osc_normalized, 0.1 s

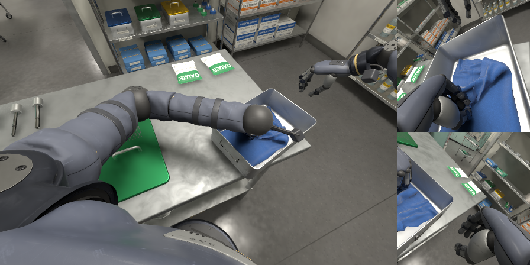R 697 -158 102, -1 10 -99, 34 93 9, 18, tips 15 30 124, 21 63 126, 4 64 125, -13 64 121, -27 66 109. L 498 -22 23, -1 1 -100, -100 4 1, 5, tips 15 -34 124, 21 -54 126, 4 -55 126, -12 -58 121, -28 -57 109. Camera 116 26 539, 51 21 -83, 38 -93 0

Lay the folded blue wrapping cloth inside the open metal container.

[0.000, 0.000, 0.000, 0.000, 0.000, 0.000, 0.61, 0.000, 0.000, 0.000, 0.000, 0.000, 0.000, 0.000, 0.000, 0.000, 0.000, 0.000, 0.000, 0.000, 0.000, 0.000, 0.000, 0.000, 0.000, 0.000, 0.000, 0.000, 0.99, 0.001, -0.013, 0.000, 0.000, 0.012, -0.006, 0.000, 0.010, 0.000, 0.000, 0.009, 0.000, 0.000, 0.016, 0.000]
